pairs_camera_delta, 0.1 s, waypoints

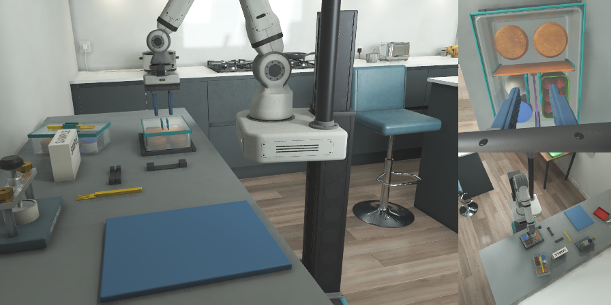R -216 -136 1274, 1 95 32, -96 9 -25, 36. Base. Camera 383, -2 -95 -32

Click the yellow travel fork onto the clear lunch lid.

position x=-4 y=+2 z=-44 rotation rx=-0.3 ry=-9.2 rz=-3.5 | base forward=+0 left=+0 turn_left=+0.0
